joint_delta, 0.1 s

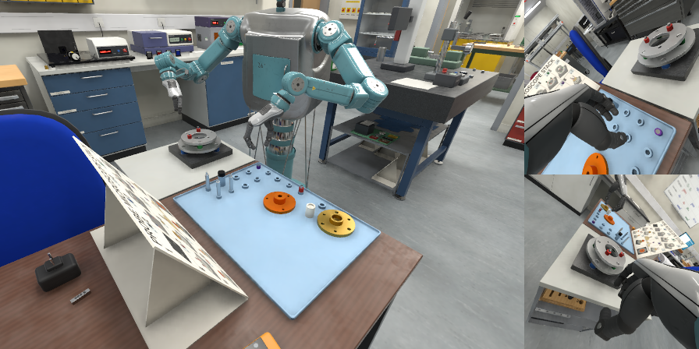R joints 26 43 -11 110 70 -82 -32, 461 -260 114, 0 1 -100, 53 85 0, 30, tips 16 16 107, 16 78 108, 6 44 74. L joints 47 50 -43 112 54 -67 12, 514 216 128, 0 0 -100, -84 55 0, 33, tips 15 -22 124, 24 -71 125, 6 -71 125. Torso joints 267. Base. Camera 1172 682 514, -70 -48 -53, -58 81 3

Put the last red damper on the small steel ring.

R500500500500500500500501t500500500i500500500m500500500 L477552526482542535466501t500500500
